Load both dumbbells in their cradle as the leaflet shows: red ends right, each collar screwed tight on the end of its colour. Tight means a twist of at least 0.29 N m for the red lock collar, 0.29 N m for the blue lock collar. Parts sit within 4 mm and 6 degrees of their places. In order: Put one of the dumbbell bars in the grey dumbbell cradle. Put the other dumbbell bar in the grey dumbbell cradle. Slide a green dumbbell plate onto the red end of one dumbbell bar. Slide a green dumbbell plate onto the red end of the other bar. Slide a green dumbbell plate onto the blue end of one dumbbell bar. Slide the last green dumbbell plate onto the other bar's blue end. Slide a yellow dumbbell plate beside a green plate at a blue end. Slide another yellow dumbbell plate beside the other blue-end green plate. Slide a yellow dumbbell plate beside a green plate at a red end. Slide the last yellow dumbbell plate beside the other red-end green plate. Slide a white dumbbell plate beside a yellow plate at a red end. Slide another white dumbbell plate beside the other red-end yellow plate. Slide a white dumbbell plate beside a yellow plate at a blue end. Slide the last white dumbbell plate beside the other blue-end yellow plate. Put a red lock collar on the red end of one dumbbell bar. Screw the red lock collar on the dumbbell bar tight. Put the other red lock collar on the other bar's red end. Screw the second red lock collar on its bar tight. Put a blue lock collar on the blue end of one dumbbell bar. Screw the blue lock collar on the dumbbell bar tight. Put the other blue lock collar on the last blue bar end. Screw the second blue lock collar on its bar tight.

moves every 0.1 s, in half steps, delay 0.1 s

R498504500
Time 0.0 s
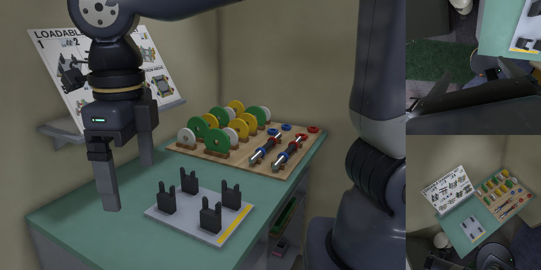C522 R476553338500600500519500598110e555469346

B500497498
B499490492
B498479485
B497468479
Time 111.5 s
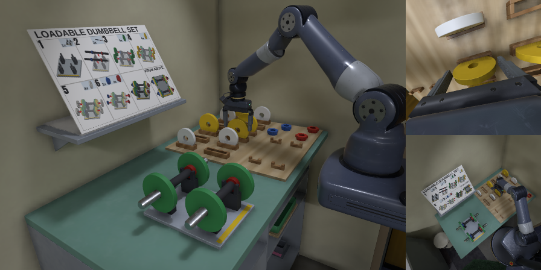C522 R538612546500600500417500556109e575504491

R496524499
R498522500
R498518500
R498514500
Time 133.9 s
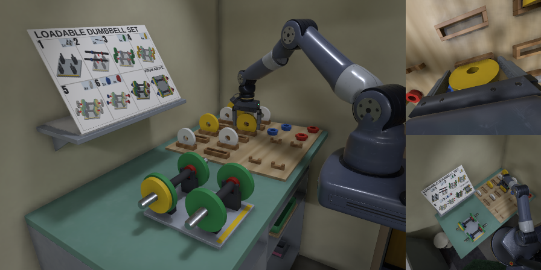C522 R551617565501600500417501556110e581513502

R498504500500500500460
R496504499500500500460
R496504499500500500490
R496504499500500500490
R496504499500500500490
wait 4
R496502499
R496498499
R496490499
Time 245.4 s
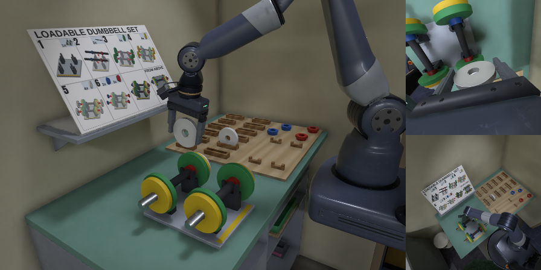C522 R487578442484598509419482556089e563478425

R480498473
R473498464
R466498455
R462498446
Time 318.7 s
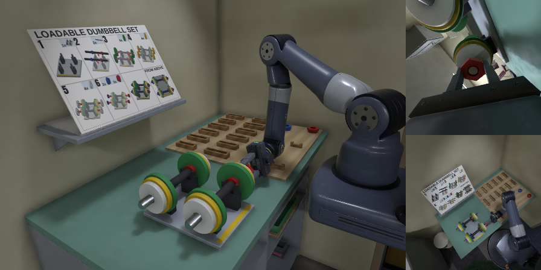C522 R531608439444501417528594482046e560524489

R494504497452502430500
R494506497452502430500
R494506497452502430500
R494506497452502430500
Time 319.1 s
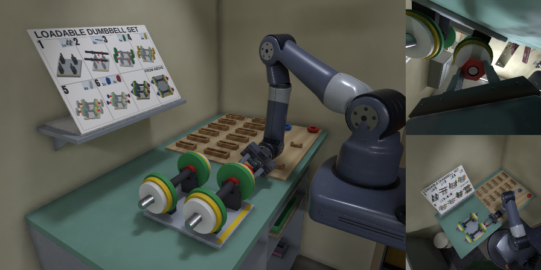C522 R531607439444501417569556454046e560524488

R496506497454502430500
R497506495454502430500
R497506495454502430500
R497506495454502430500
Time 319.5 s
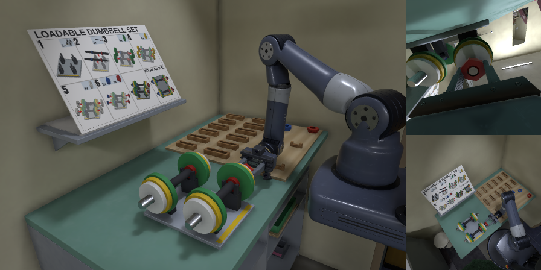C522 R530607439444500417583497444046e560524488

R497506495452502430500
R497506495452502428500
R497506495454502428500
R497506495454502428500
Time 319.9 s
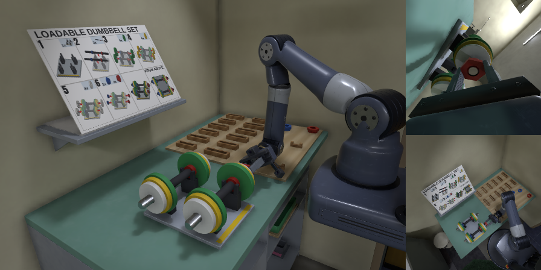C522 R530607438444500417565439456046e560524488

R499506496454502428500
R499506496460500440500
R499506496479500466500
hold
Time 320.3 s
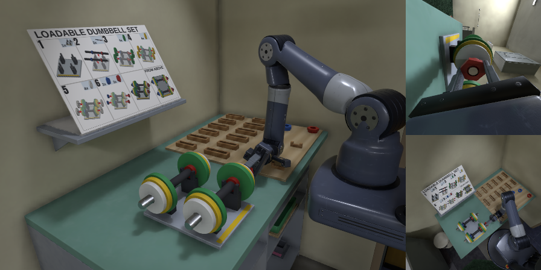C522 R530608438444500417532408478046e560525488

hold
R496502499500500500500
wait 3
R498504500500500500515
hold
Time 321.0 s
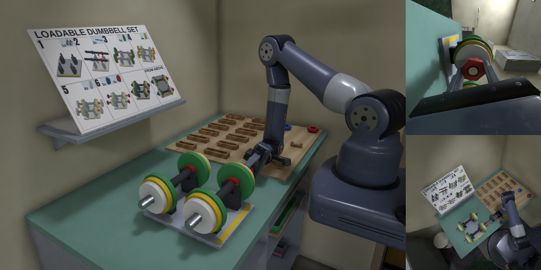C522 R530608438444500417528406481046e560525488

hold
R496502499
hold
R496504499
R496504497502500500500
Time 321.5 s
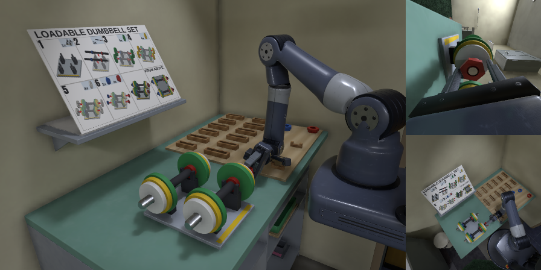C522 R530607438444500417528406481061e560524488

R496504497517500523500
R496504499540500557500
R496504499555500579500
R496504499558500585500
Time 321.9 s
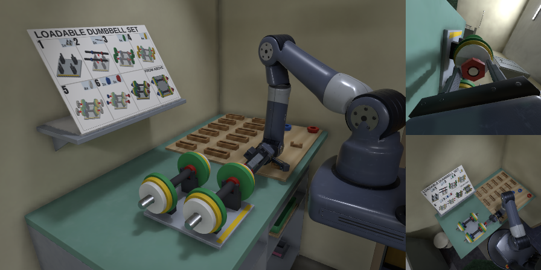C522 R530608438444501417552423464061e559524488

R496504499558498585500
R496504499558498585500
R498502500558500585500
R498502500560500586500
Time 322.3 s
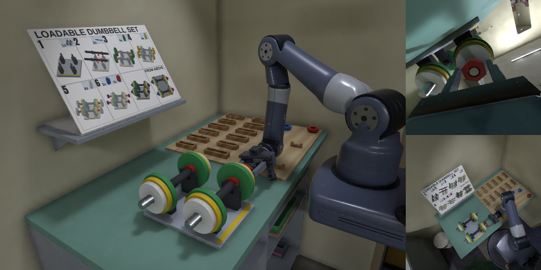C522 R530608438444500417582490444061e559524488

R496504499558500585500
R496504499558498585500
R498504500558498585500
R498502500560500586500
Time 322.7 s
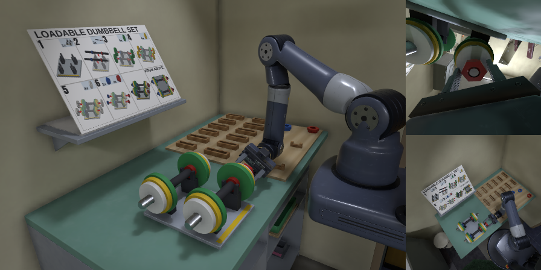C522 R530608438444501417565563457061e559524488

R496504499560500586500
R496504499558500585500
R498504500558498587500
R498502500558498585500
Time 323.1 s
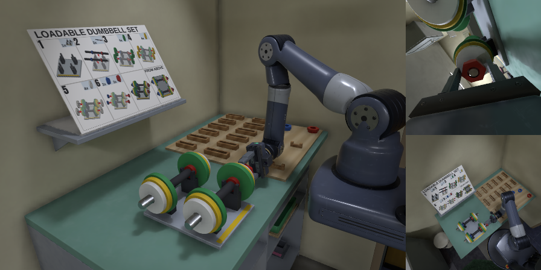C522 R530608438443501418517598489061e559524488

R496502499545500563500
R496504499520500529500
R498504500505500507500
R498504500500500500460
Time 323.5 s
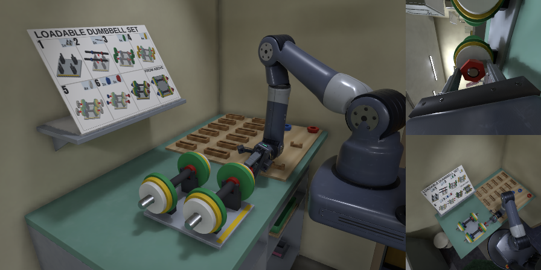C522 R530608438444500417472594520061e559524488

R496502499500500498460
R496502499500500498460
R496502499500500500460
R498504500500500500490
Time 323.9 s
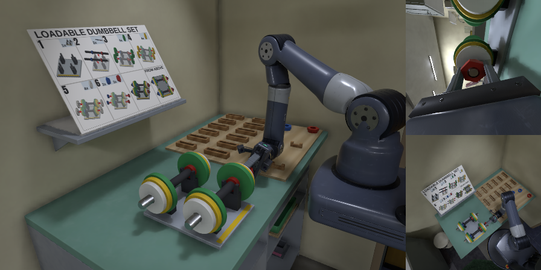C522 R530608438444501417472594520047e559524488

R498504500500500500490
R498504500498500500490
hold
R498504500500500500500
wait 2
R496504499495500491500
R496504497475500464500
R496504497455500435500
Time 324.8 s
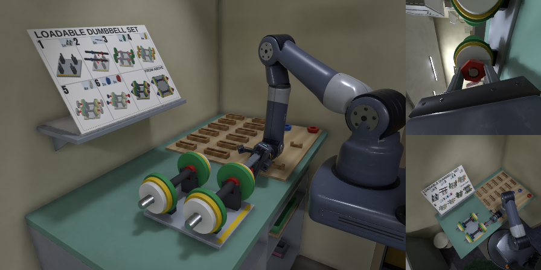C522 R530608438444501417474595518046e559524488

R494504497447500423500
R494502497447500421500
R496502497447502421500
R496502497445502421500
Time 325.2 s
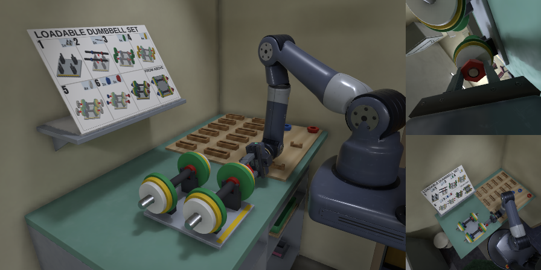C522 R530608438444501417526595483046e559524488

R496502497447502421500
R494502497447502421500
R494500497445502421500
R494500499447502421500
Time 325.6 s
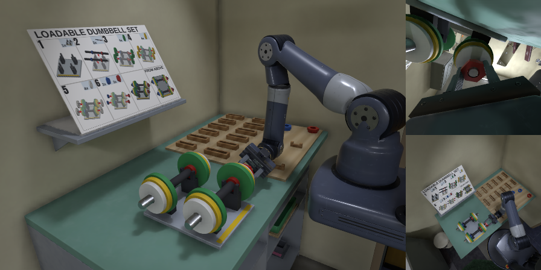C522 R530608438444501417571551452046e559524488

R494500499447502421500
R494500499447502423500
R494500499445502421500
R494500499447502421500
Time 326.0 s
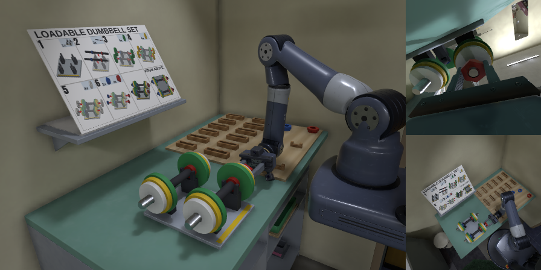C522 R530608438444501417582483445046e559525488

R494500499447502421500
R494500501447504421500
R494502501447504421500
R494502501460502440500
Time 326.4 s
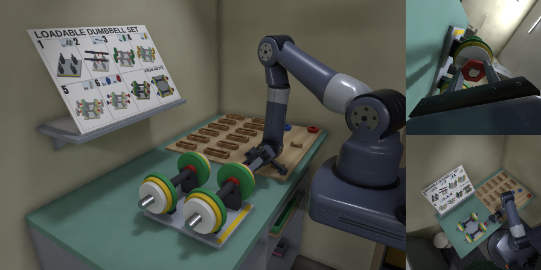C522 R530608437445500417552422465046e559525488

R494502501480502469500
hold
hold
R496504499500500500515
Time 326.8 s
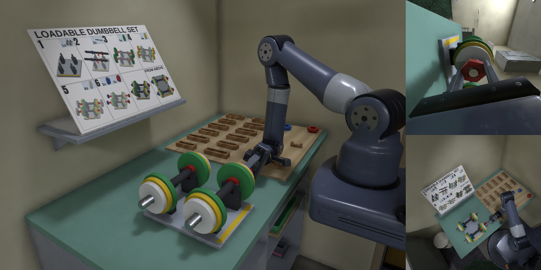C522 R530608437444500417528406481046e559525488

hold
hold
R498502500
R498502500505502507500
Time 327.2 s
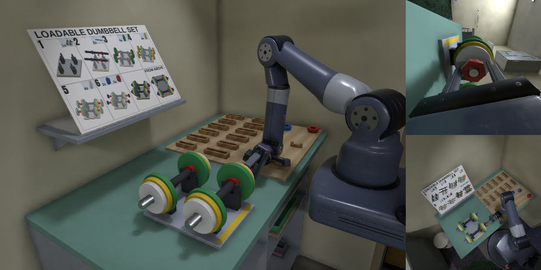C522 R530608437445500417527406482061e559525488

R496502501527502536500
R493502503549500568500
R495502503556500583500
R498504502558500585500
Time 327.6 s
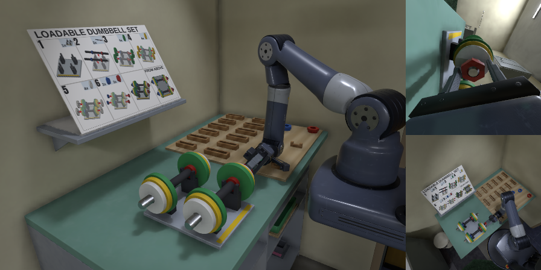C522 R530608438444501417551421465061e559524488

R498504502560500588500
R498504502558498585500
R498504502560498586500
R498502500558500585500
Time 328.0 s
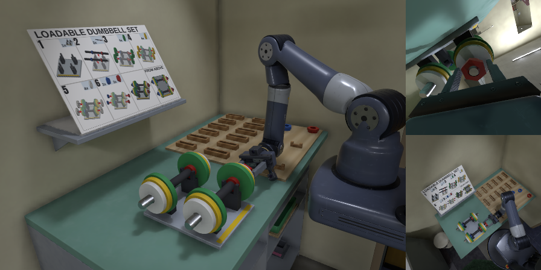C522 R530608438444501417582488444061e559524488

R498502500558500587500
R498504502560500588500
R498504502558500585500
R498502502558498585500
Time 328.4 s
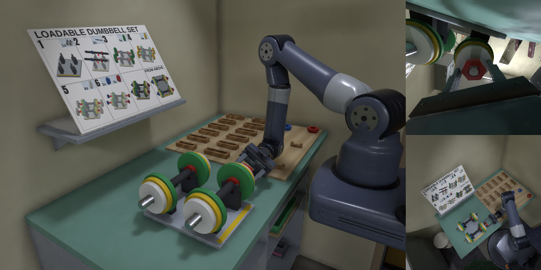C522 R530608438443500418565562456061e560525488

R498502502560498584500
R498502500560500586500
R498504500558500585500
R498504502555500581500
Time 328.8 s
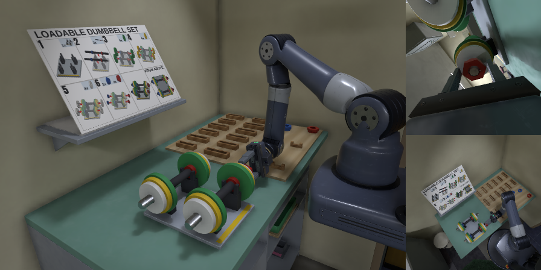C522 R530607439444501417511599494061e560524488

R498504502535500552500
hold
hold
R498502500500500498460
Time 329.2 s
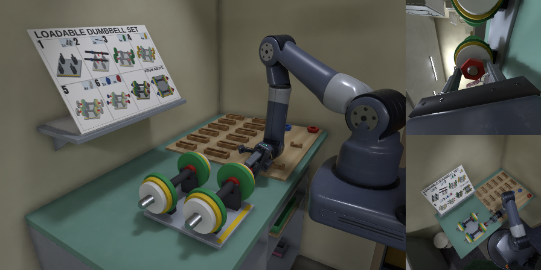C522 R530608439443500418472594519061e560525489

R498502500500500500460
R496504499500500500460
R496504499500500500460
R496504499500500500490
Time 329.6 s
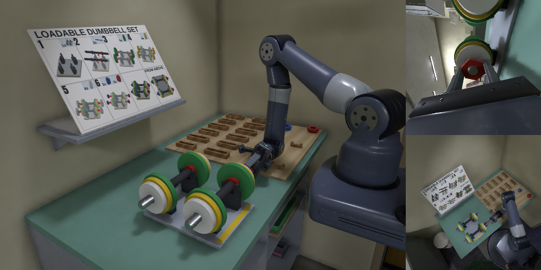C522 R530608439443500418472594519047e560525489

R496504499500498498490
R496504499500500498490
R496504499500500500500
hold
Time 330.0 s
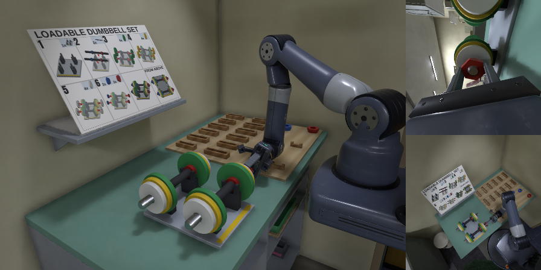C522 R530608439444500417473594519046e560524489

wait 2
R496504499477500464500
R496504497452500428500
R496504497442500415500
R496502497442500413500
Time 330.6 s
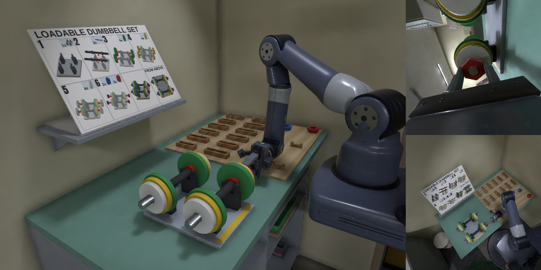C522 R530608439444500417498600502046e560524489

R496502497440502412500
R496502497442502413500
R496502497440502412500
R496502497440502414500
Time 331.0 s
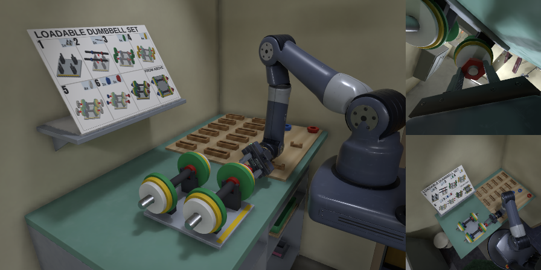C522 R530608439444501417557573462046e560524488

R494502499440502414500
R494502499440502414500
R494502499440502412500
R494500499442502415500
